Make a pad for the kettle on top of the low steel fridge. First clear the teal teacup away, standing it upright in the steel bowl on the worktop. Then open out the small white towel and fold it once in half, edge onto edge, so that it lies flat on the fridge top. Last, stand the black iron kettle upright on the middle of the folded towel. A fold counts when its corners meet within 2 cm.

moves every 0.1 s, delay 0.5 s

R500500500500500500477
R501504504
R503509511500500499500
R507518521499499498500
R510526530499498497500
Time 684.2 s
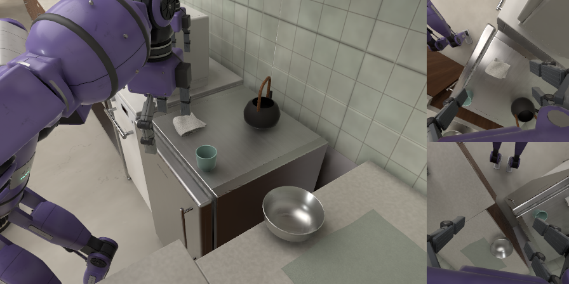C539 R473592378500600500521500598128e433551307 L464609507500600500521500598128e391580533

R511531535500499496500e517505523
R512533538500499495500e517505526
R512533538500498495500e518507530
R512534539500498496500e518510531
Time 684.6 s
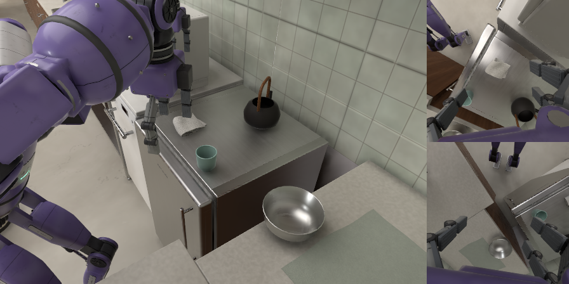C539 R476598385502600499520500598104e436552311 L464609507500600500521500598128e391580533

R512534539500498496500e517511533
R513533539500498495500
R513533538500499495500
R512533539500499495500
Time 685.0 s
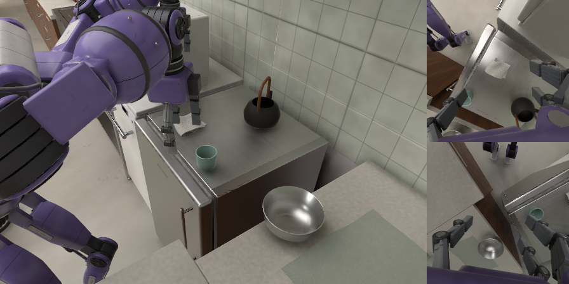C539 R481613402508600498518500598105e444555323 L464610507500600500521500598128e391579533

R512534539500498495500
R513533539500498495500e509515539
R512532538500498495500e506514539
R511531536500498495500
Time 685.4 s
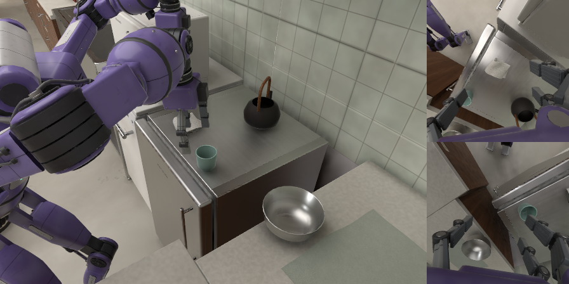C539 R486628419514599497516500599105e451561338 L464609507500600500521500598128e391580533

R510526529500499496500
R508517520
R504509511
R501503504501499499500
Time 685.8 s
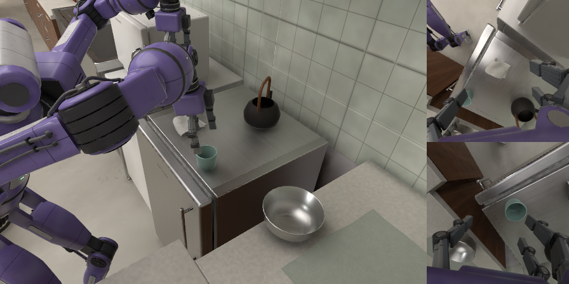C539 R491642436521598497513500599105e455568356 L464610507500600500521500598128e391579533

hold
hold
R500501500
R500507500
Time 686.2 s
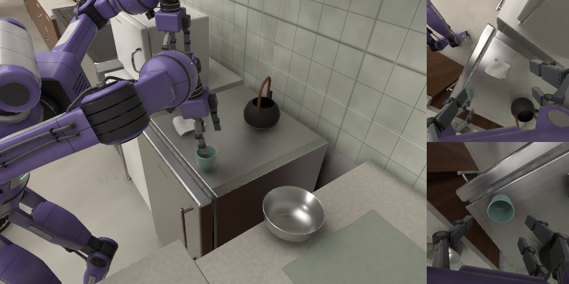C539 R494649444523597497513500599105e456574366 L464610507500600500521500598128e391579533

R500514500
R499521500
R499527500
R499528500
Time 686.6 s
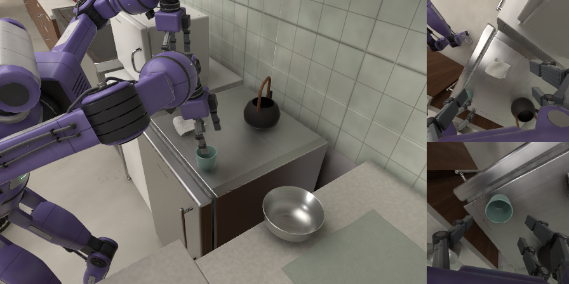C539 R494650444524597498512500599105e456574366 L464610507500600500521500598128e391579533

R500524500500500500460
R500519500500500500460
R500513500500500499460
R499507500
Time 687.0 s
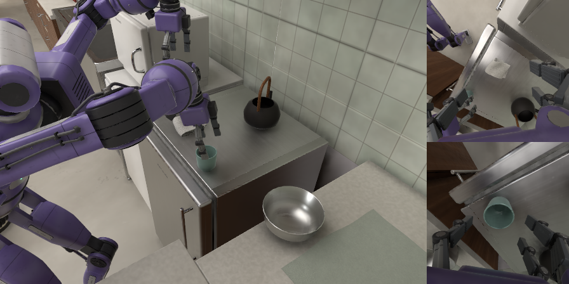C539 R494658444524597497512500599105e458578366 L464609507500600500521500598128e391579533

R499502500500500500500
R500500500500500501463
hold
hold
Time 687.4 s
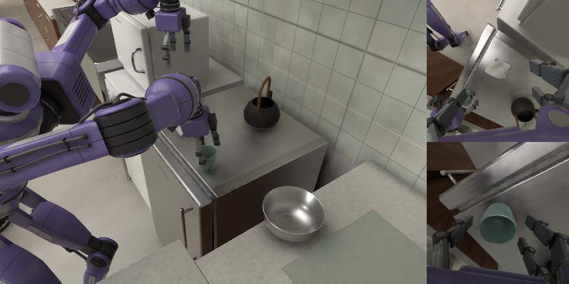C539 R494667444524597497512500599104e459583367 L464610507500600500521500598128e391579533

R500500500
hold
hold
R503493497
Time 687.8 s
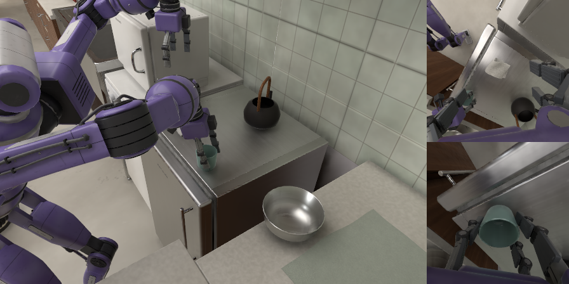C539 R494668444524597497512500599064e459583367 L464610507500600500521500598128e391579533

R507484493
R512474488
R517468483500499500500e498484485
R524469477e498485482
R528474472500499500500
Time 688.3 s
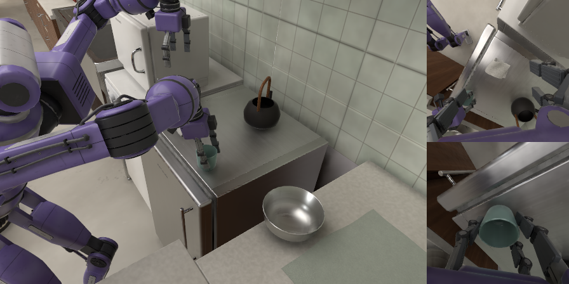C539 R495665443524597497512500599064e459583367 L464610507500600500521500598128e391579533

R531481469
R534486467500499500500
R534489466
R534489467499499499500
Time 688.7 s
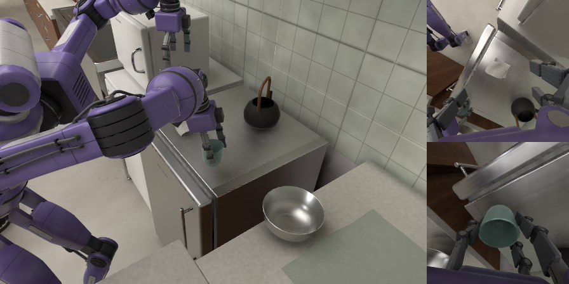C539 R502654436524597498511500599064e458577360 L464610507500600500521500598128e391580533

R534490467499498499500
R534492467
R534495466500499499500
R535496466500499499500
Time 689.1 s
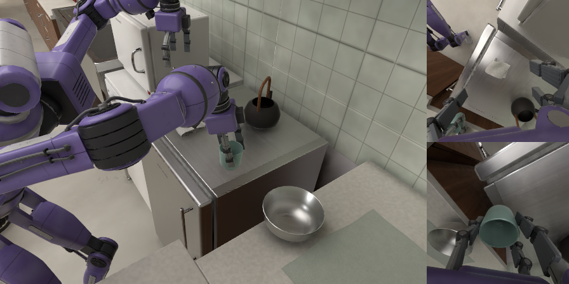C539 R516647421523597498509500600064e459577351 L464610507500600500521500598128e391580533

R535498466500499500500
R534499466500498499500
R532502468
R530502472500499499500
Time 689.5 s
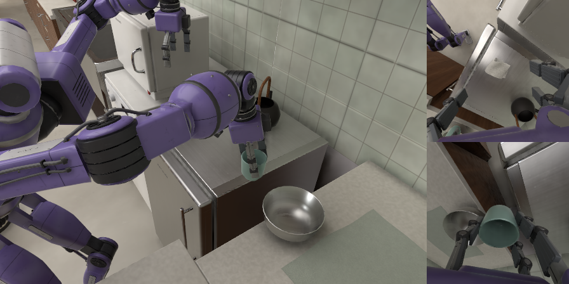C539 R532644406524597498507500600064e459580346 L464610507500600500521500598128e391580533

R522502480
R514502487
R507501494
hold
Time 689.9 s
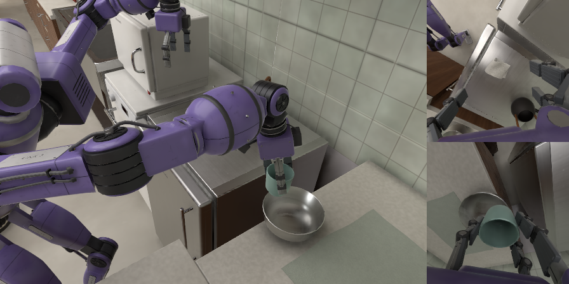C539 R547643391524597499505500600064e461585346 L464610507500600500521500598128e391580533

hold
hold
hold
R500506500
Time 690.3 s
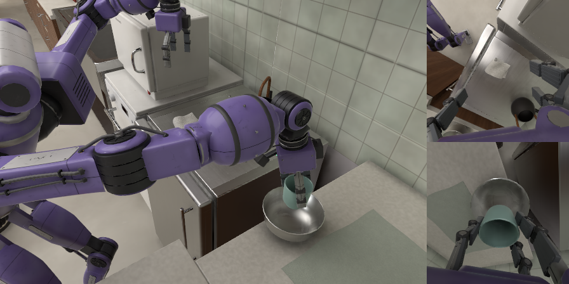C539 R554644384524597499504500600064e462589351 L464610507500600500521500598128e391580533

R499514500
R499523501
R500528501
R499530501500499500500
R499528500
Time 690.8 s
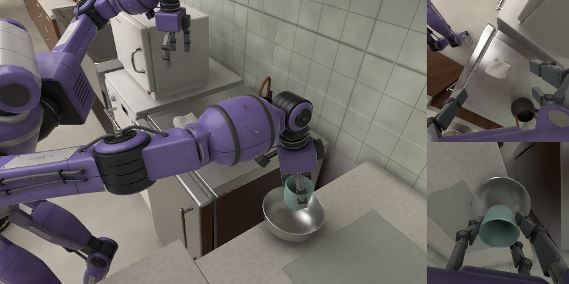C539 R554645384524597499504500600064e462589351 L464610507500600500521500598128e391580533

R500521499
R500515500
R500507500
hold
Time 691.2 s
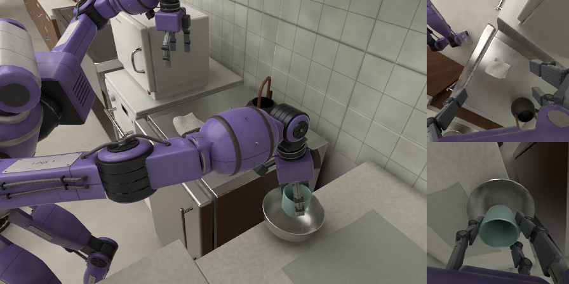C539 R554657385524597499504500600064e463595349 L464610507500600500521500598128e391580533

hold
R500500500
R500502500
R500504500
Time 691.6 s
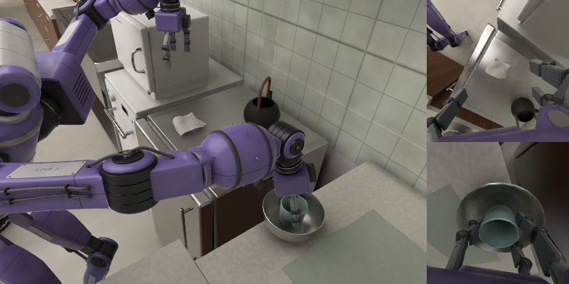C539 R554664384524597499503500600064e463599348 L464610507500600500521500598128e391580533

R500505500
R500504500
R500504500
R500504500
R500506500
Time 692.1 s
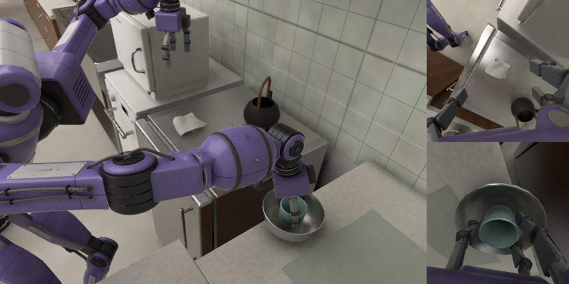C539 R554665384524597499503500600064e463599348 L464610507500600500521500598128e391580533

R500500500
hold
hold
hold
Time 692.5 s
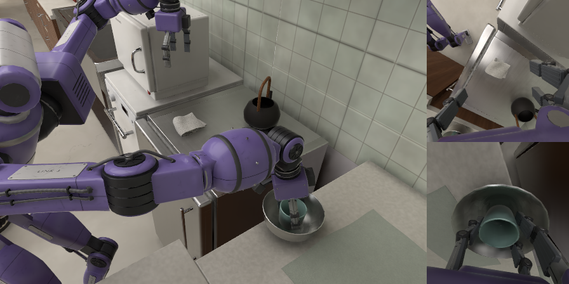C539 R554667384525597499503500600064e463600348 L464609507500600500521500598128e391580533

hold
hold
R500500500500500500523
hold
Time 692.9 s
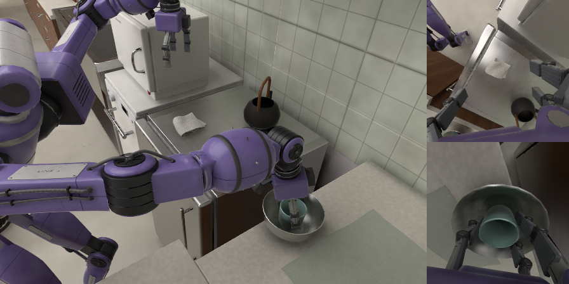C539 R554667384524597499503500600064e463600348 L464609507500600500521500598128e391580533

hold
hold
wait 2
R499495500
R499486501
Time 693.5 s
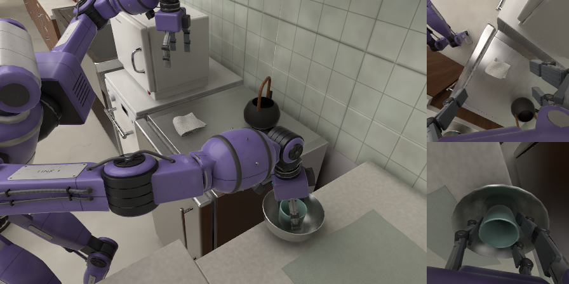C539 R554667384524597499503500600088e463600348 L464610507500600500521500598128e391580533

R499475500
R499465500
R496459499500501501500
R490459496
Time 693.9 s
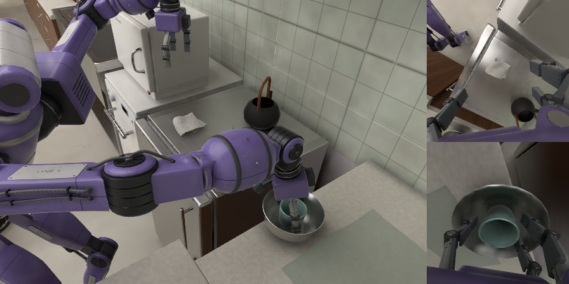C539 R553665384524597499503500600088e463599348 L464610507500600500521500598128e391580533

R480467490500502503500
R466479481500503505500
R457489475501504506500
R454493473501504506500
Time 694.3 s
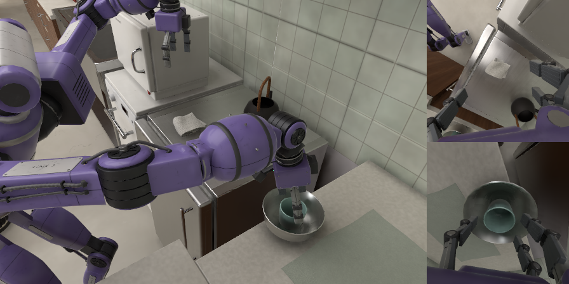C539 R552649384524597499504500600088e462592347 L464610507500600500521500598128e391580533

R454495474501504507500
R454495475501504507500e481488459
R454495475501504507500e479488462
R454495475501504508500
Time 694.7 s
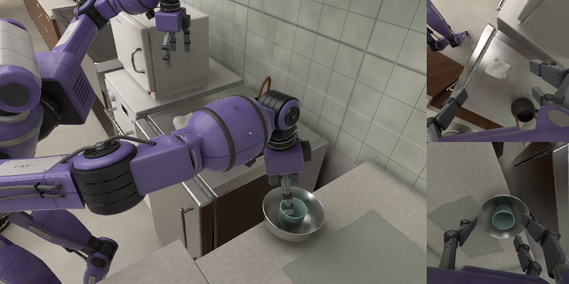C539 R537640376518598499509500600088e458582330 L464610507500600500521500598128e391580533

R455495475501504508500
R457495476501504507500
R464496480500504506500
R475497486500503504500
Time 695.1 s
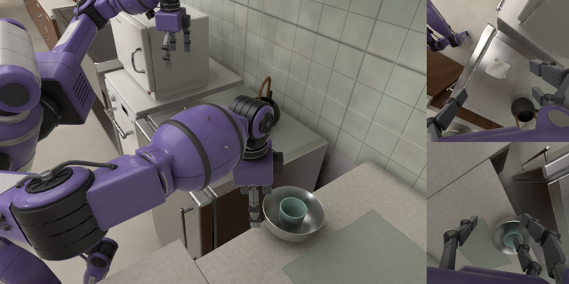C539 R519638366511599499514499599088e449576311 L464610507500600500521500598128e391580533

R485499492500501503500
hold
hold
hold
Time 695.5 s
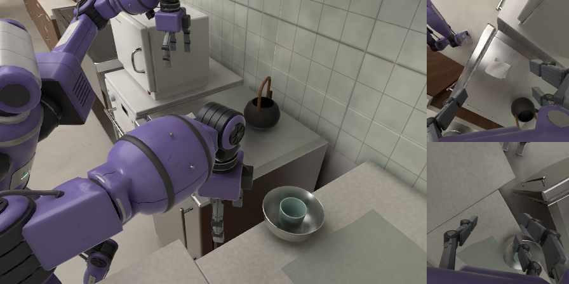C539 R499635355502600500520500598088e439574297 L464609507500600500521500598128e391580533

hold
R500500500
R500496500e500500499 L500497500e502502501
R500490500e501502498 L500491500e506504503
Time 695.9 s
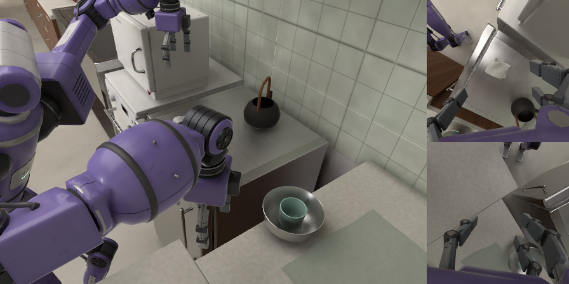C539 R497635354500600500521500598088e437574294 L464610507500600500521500598128e391580533

R500485500e502500498 L500485500e507501503
R500480500e502497499 L499480500e507495502
R500475500e501494500 L499476500500500499500e505488501
R500475500500501499500e500490501 L500476500e502482500
R499479501e499488501 L500479500e501480500
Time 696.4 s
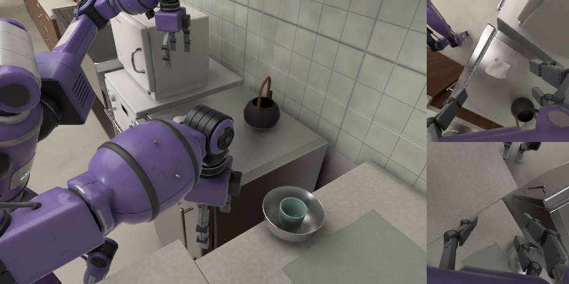C539 R497633354500600500521500598088e437574294 L464607507500600500521500598128e392581534

R500481500e499486502 L500480500e500480500
R501481500e499485502 L500482500e499481500
R500482500e499486502 L499483500e499482501
R499478500e498483503 L499478500e499479501
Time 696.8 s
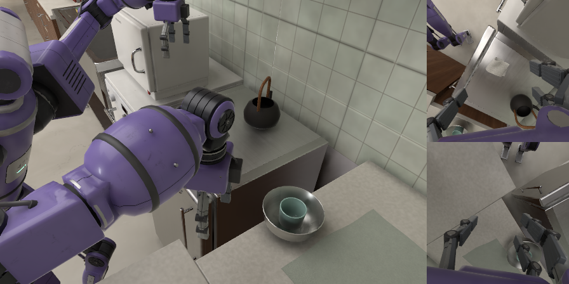C539 R497622354501600500521500598088e438571294 L464597507501600500521500598128e394576534

R500476500e497480503 L500477500e499477500
R500479500e496481503 L500480500e499480500
R500483500e497484503 L500482500500500499500e499483501
R500481501500499499500e496483504 L500481500e499483501
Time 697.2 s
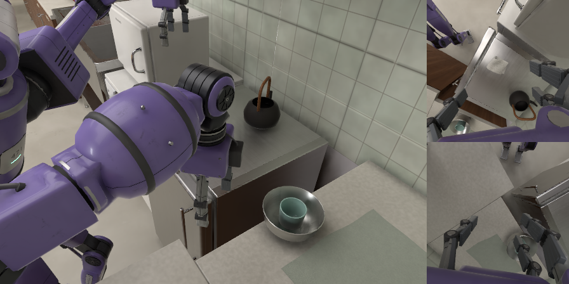C539 R497615354501600500521500598088e437565295 L464590507501600500521500598128e394567534

R500480500e495482504 L499481500e499481501
R499480500e494481506 L499480500e499480501
R499479500e493479507 L500479500e499477500
R500480500e493480508 L500480500e498475500
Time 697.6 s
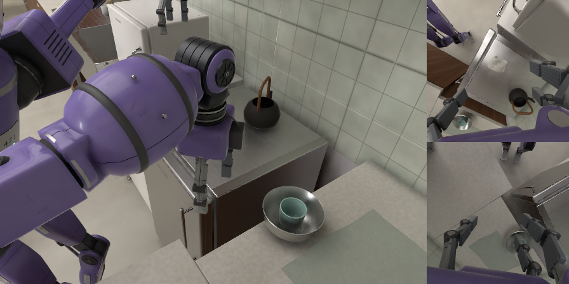C539 R496604354501600500521500598088e436557297 L464579507501600500521500598128e394558534

R500484500e493483510 L500483500e497475499
R501489500500500501500e492484511 L502487500500500501500e495472499
Re493490511 L503493500e496475498
R501504500500500501500 L502500500501500501500e499489499
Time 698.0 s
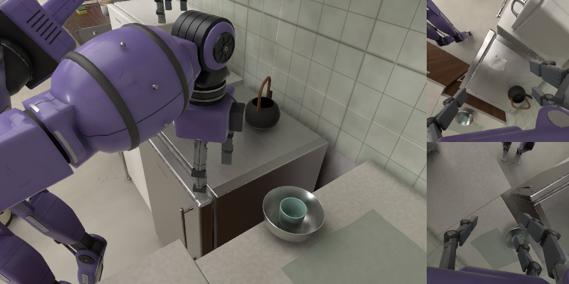C539 R496594354502600500521500598088e433548299 L463570507502600500521500598128e394549535

R501505500 Le502500500
R500503499
L500496500499500499500
hold
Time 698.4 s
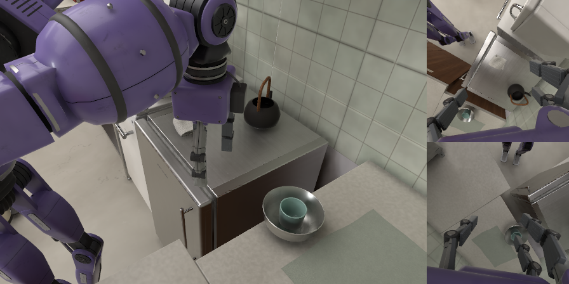C539 R496589354501600500521500598088e430541304 L464564507500600500521500598128e392537534

L499499500
R501498500
L502501500500498500500
L502504501500496500500
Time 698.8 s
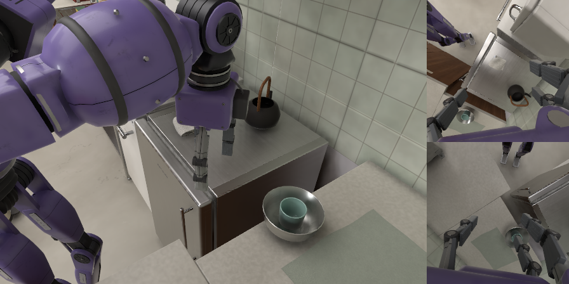C539 R497591354500600500521500598088e430542304 L465565507500600500521500598128e392537534

L503507501500495500500
L504510501499494500500e501505501
L506513501499491500500e502506501
L507516502499489500500e503506501
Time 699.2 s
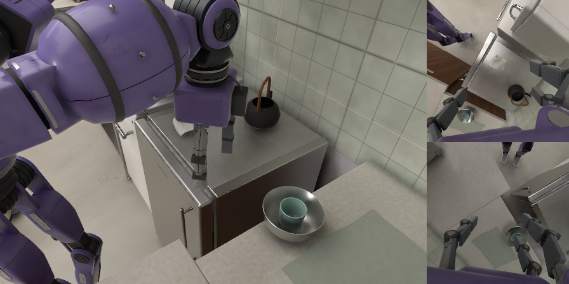C539 R497591354500600500521500598088e430542304 L464565507500600500521500598128e392537534

L508518502499488500500e502505501
L509521502499487500500e503507501
L509524501499486500500e504508501
L510526501499485500500e504508501
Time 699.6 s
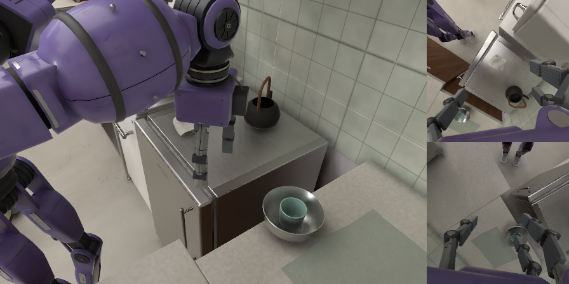C539 R497591354500600500521500598088e430542304 L466569507499600499512501599128e393538534

L510528501499483501500e505509501
L510531500500482501500e506511501
L510532499500482500500e506511501
L510533499499482501500e506512501
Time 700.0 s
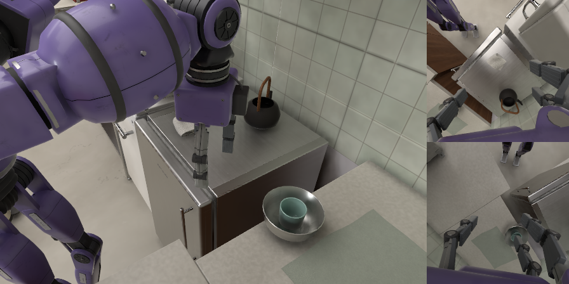C539 R497591354500600500521500598088e430542304 L470580508498600498489502599128e394541534

L510535499499482501500e508511500
L509536498500481501500e508512500
L508536496501481501500e508512500
L508536495501482501500e509509499
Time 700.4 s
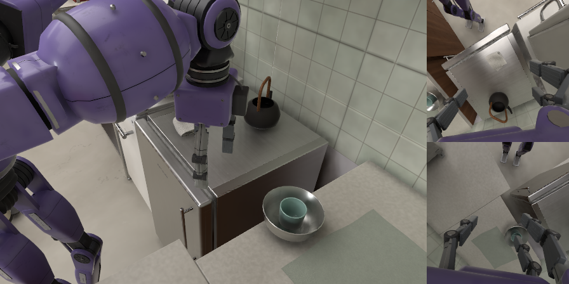C539 R497591354500600500521500598088e430542304 L474591508497600497466502594128e397545534

L507535496500482501500e508506499
L505534496501483501500e509504498
Re501501500 L504533496501483501500e508504497
Re500501501 L504532495501484501500e509504497
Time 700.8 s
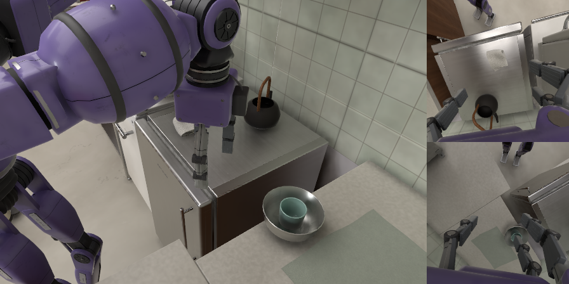C539 R497591354500600500521500598088e430542304 L478607508496600496440501580128e401549534

L504528496502485500500e509502496
L501529496502486501500e507502497
L500526496502487500500e507501497
L501522497502488500500e507501497
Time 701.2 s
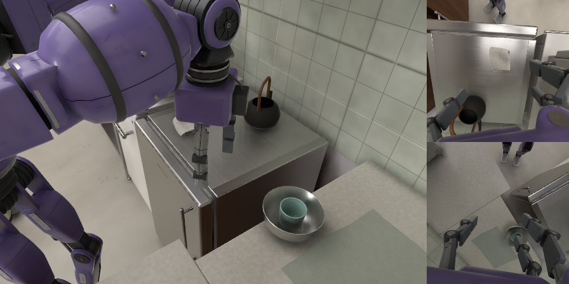C539 R497591354500600500521500598088e430543304 L481623506494600496421498561128e405553533

L500520497502489500500e507501497
L499520498502490501500e507502497
L500515499502491500500e506499497
L500513499501493500500e506499497
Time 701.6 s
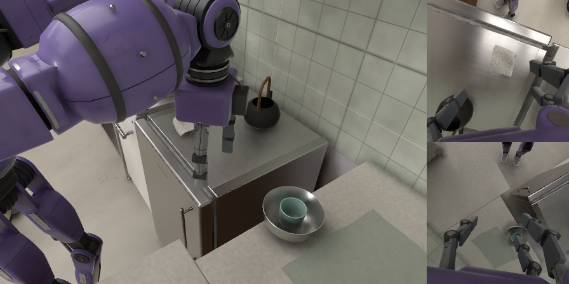C539 R497591354500600500521500598088e430542304 L482638504494600498408495538128e409554531

L498511499501494500500e504500498
L499508499501495500500e502500499
L499506500501497500500e502499499
L500504500501498500500
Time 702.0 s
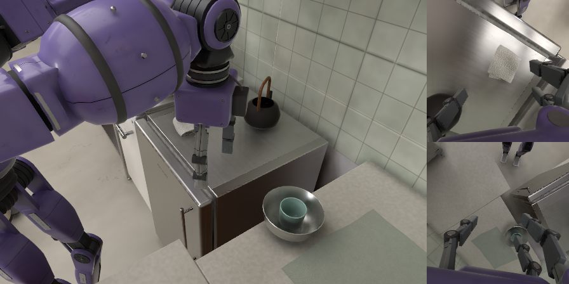C539 R497591354500600500521500598088e430542304 L482645503493600500403493524128e412555530

L500501500
hold
hold
hold
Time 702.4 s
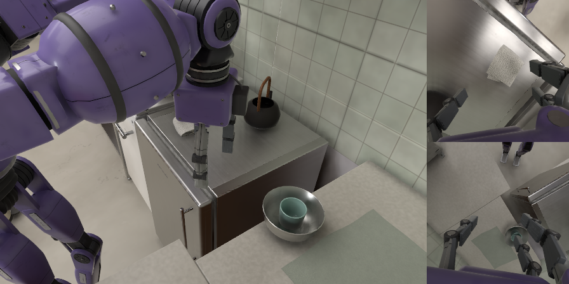C539 R497591354500600500521500598088e430542304 L482650502493600501401493515128e414555529

R495505497 L500509500500500500460
R489510493 L500519499500501500460
R483516489 L500529499499501500460
R477521487 L501534499
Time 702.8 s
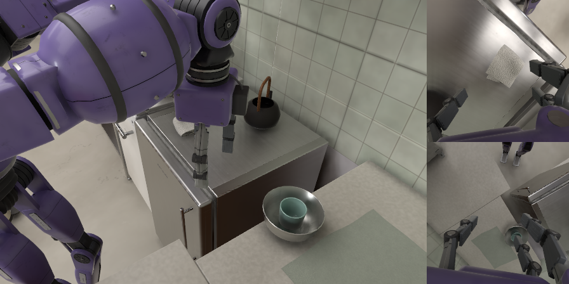C539 R497590354500600500521500598088e430542304 L482651502493600501401493514128e414555529

R473526484 L500530499500500499460
R471528483 L500521500501501499460
R469528482 L500510500500500500460
R470528482 L500503500500500500463
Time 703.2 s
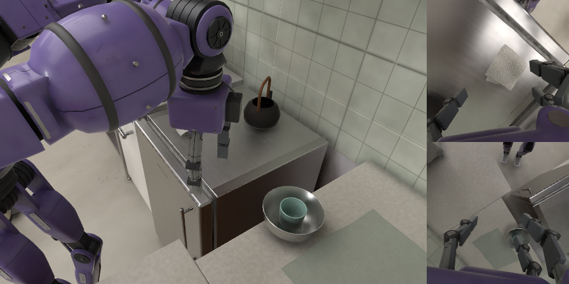C539 R491596350500600500521500598088e427544299 L482660502493600500401493515119e416559529

R473526484
R476522486 L500499500
R482516490
R488511494
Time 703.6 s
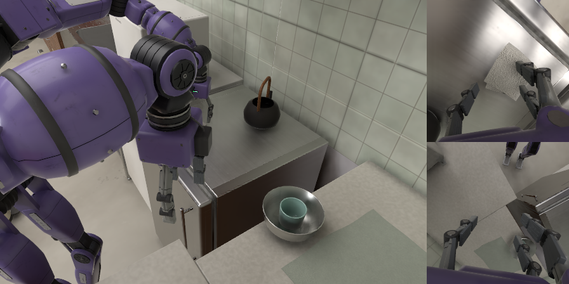C539 R480607344501600499521500598088e417549287 L482668502493600500401493515074e417566528

R495506497
hold
hold
hold
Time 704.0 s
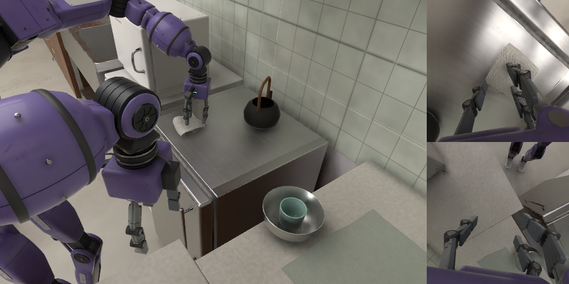C539 R469617337500600500521500598088e408553279 L482668502493600501401493516049e417565528

hold
L501502501
R500500500 L501504502
L501505502
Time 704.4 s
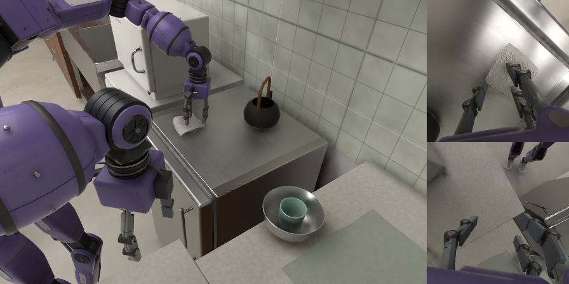C539 R468618337500600500521500598088e407553278 L482668502493600501401493516049e417565528

L500505501
L500505500
L500505499
L500505500
L500506500
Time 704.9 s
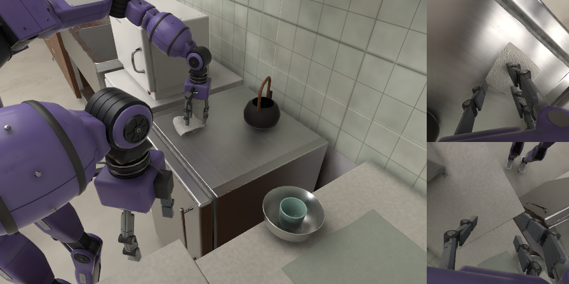C539 R468618337500600500521500598088e407553278 L482669502493600501401493516049e418566527

L500506500
L499506500
L499506500
L500500500
